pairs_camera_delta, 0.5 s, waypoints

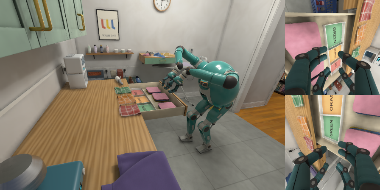R 210 -83 1217, -59 81 3, 69 48 55, 29, tips 0 -24 146, 12 22 147, -12 22 147. L 233 -47 1148, -67 66 34, -74 -55 -39, 27, tips 0 23 145, 12 -21 147, -12 -21 147. Base. Camera 1433, 3 -90 -44

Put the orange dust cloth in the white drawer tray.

R: position x=+0 y=+1 z=+0 grip=-1 thumb thumb_x=+0 thumb_y=+0 thumb_z=+0 index index_x=+0 index_y=-1 index_z=+0 middle middle_x=+0 middle_y=-1 middle_z=+0 | L: position x=+0 y=+1 z=+0 grip=+1 thumb thumb_x=+0 thumb_y=+0 thumb_z=+0 index index_x=+0 index_y=+0 index_z=+0 middle middle_x=+0 middle_y=+0 middle_z=+0 | base forward=+137 left=-11 turn_left=+0.0
